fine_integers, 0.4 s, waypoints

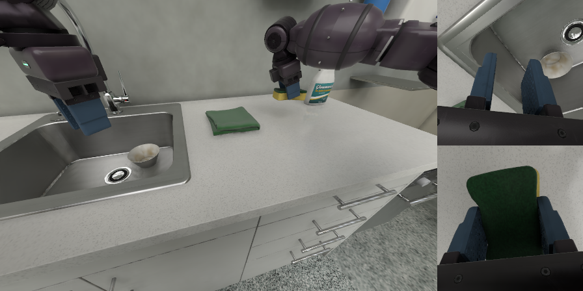R 802 -397 1014, -4 -43 -90, -97 23 -6, 54. L 623 131 1048, 0 0 -100, 70 71 0, 30. Camera 353 -22 1157, 79 -21 -58, -25 -97 0
80158,-39726,101435,17187,-22041,4587,5354,62265,13115,104807,-11880,-29051,3,3020

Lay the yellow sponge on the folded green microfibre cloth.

80799,-29524,101636,18282,-21094,4486,5203,62259,13118,104810,-11884,-29055,12,3020
